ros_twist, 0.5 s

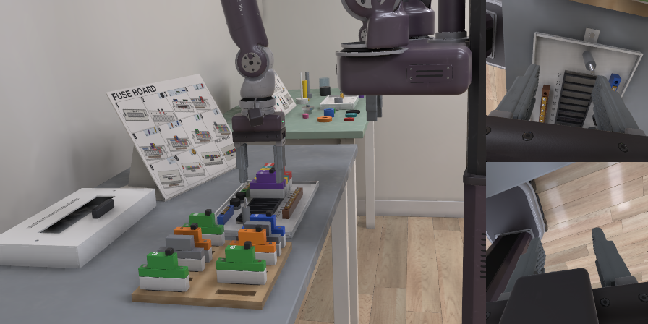R 186 -425 131, 0 1 -100, 0 -100 -1, 58. L 270 234 120, 0 -1 -100, 99 15 0, 62. Base. Camera -186 1347 427, 40 -89 -22, -92 -39 -6

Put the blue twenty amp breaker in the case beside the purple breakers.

right_twist: {linear: {x: 0.000, y: 0.001, z: 0.000}, angular: {x: 0.00, y: 0.00, z: 0.00}}
right_gripper: {position: 0.058}
left_twist: {linear: {x: -0.057, y: 0.156, z: -0.003}, angular: {x: 0.00, y: 0.00, z: 0.00}}
left_gripper: {position: 0.062}
cmd_vel: {linear: {x: 0.000, y: 0.000}, angular: {z: 0.000}}
